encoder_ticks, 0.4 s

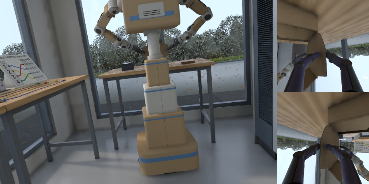R joints 44 56 -85 94 -5 12 -39, 428 -183 977, 44 77 -47, -87 49 0, 12, tips 0 -14 146, 0 15 146. L joints 63 39 -118 97 15 -6 -25, 426 74 978, 44 -76 -47, 86 50 0, 11, tips 0 12 146, 0 -15 146. Torso joints 661. Base. Camera -1686 169 1004, 98 0 -20, -2 -99 -13
2550,2686,1075,3119,1992,2185,1607,12,0,-14,146,0,15,146,2770,2497,709,3151,2220,1983,1758,11,0,12,146,0,-15,146,661,0,0,2048

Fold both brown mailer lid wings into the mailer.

2550,2685,1075,3122,1992,2182,1607,0,0,-6,146,0,7,147,2769,2495,710,3151,2220,1981,1758,0,0,5,145,0,-9,146,661,0,0,2048
